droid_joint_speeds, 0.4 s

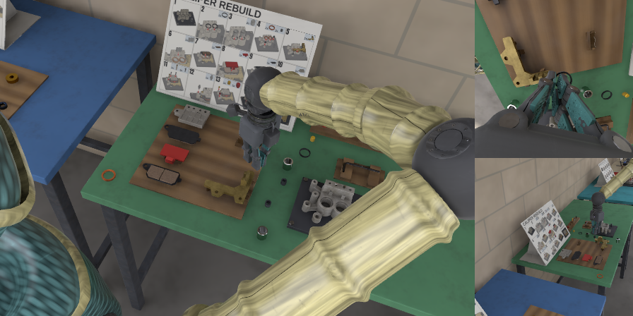R joints 136 31 40 116 120 58 -10, 652 -127 100, 1 0 -100, 94 -35 1, 6. Torso joints 561. Base. Camera -6 -359 971, 57 24 -78, 46 -88 7

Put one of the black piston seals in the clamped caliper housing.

[0.12, 0.54, -0.13, 0.03, -0.19, 0.27, -0.93, 1.00, 0.000, 0.000, 0.000, 0.000]
